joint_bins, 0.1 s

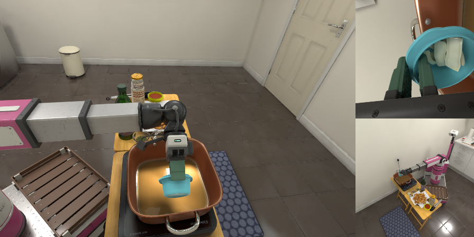R joints 46 93 122 122 -61 -93 -2, 363 -675 212, -64 -59 -49, 37 32 -87, 14. Camera 90 -828 654, 67 42 -61, 58 -81 8

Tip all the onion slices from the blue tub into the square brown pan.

125 125 128 128 113 127 131 0
